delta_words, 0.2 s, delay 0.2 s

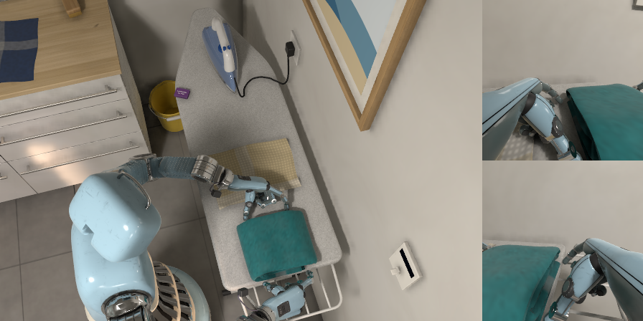R 126 1442 340, -17 77 62, 97 0 26, 72, tips 16 23 126, 16 155 127, 7 69 81, -9 63 71, -21 61 63. L 67 1441 556, 17 76 -62, -97 0 -26, 73, tips 16 -23 126, 16 -156 127, 7 -69 81, -10 -63 71, -21 -61 63. Camera 2337, -1 89 45, 100 1 0

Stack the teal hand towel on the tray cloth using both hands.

R left 4 up 1 away 13 open 1t500500500i500500500m500500500r500500500l501500500 L right 4 up 1 near 13 open 1t500500500i500500500m500500500r500500500l501500500
